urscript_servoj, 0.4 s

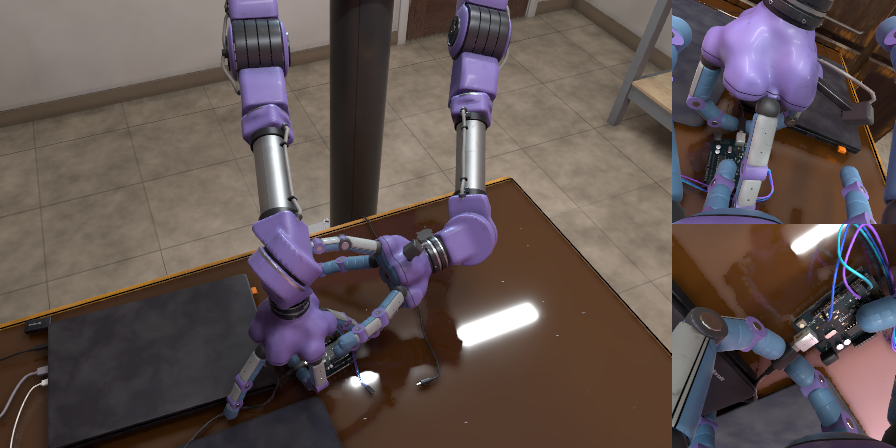R joints 57 2 22 30 -91 0, 766 -282 6, 5 2 -100, 91 42 6, 6, tips 0 -12 162, 130 1 170, -1 13 162, -130 0 169. L joints 47 -17 19 -121 70 -151, 716 -221 114, 20 -96 -19, -35 -25 90, 188, tips 0 110 179, 110 0 179, -3 -98 184, -110 0 179. Camera 1271 -326 904, -67 14 -73, 20 98 1
servoj([0.9913, 0.0395, 0.3852, 0.5161, -1.5841, -0.0072]) # right
rq_move(247) # right
set_thumb([0.000, -0.012, 0.162]) # right
set_index([0.130, 0.001, 0.170]) # right
set_middle([-0.001, 0.013, 0.162]) # right
set_ring([-0.130, 0.000, 0.169]) # right
servoj([0.8284, -0.2978, 0.3325, -2.1180, 1.2160, -2.6378]) # left
rq_move(9) # left
set_thumb([0.000, 0.110, 0.179]) # left
set_index([0.110, 0.000, 0.179]) # left
set_middle([-0.003, -0.098, 0.184]) # left
set_ring([-0.110, 0.000, 0.179]) # left

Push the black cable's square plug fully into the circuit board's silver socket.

servoj([0.9909, 0.0310, 0.3816, 0.5121, -1.5808, -0.0014]) # right
rq_move(255) # right
set_thumb([0.000, 0.004, 0.148]) # right
set_index([0.122, 0.000, 0.175]) # right
set_middle([0.000, -0.013, 0.140]) # right
set_ring([-0.122, 0.000, 0.174]) # right
servoj([0.8880, -0.2876, 0.1697, -2.0297, 1.2119, -2.7313]) # left
rq_move(0) # left
set_middle([-0.006, -0.152, 0.151]) # left
